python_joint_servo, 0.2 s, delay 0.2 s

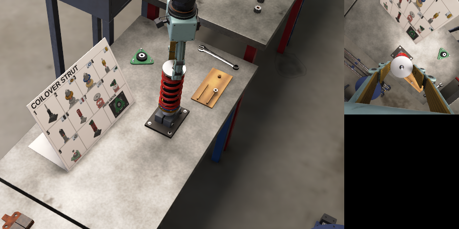R joints -1 43 82 0 55 -35, 918 23 308, 0 0 -100, 60 -80 0, 83. Torso joints 155. Camera 431 1146 1520, 25 -59 -77, -87 -48 9
arm.servo_j([-0.025, 0.759, 1.433, 0.002, 0.952, -0.617])
arm.gripper.move(0.083)
torso.move(0.155)

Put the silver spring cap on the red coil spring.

arm.servo_j([-0.024, 0.772, 1.445, 0.003, 0.922, -0.618])
arm.gripper.move(0.068)
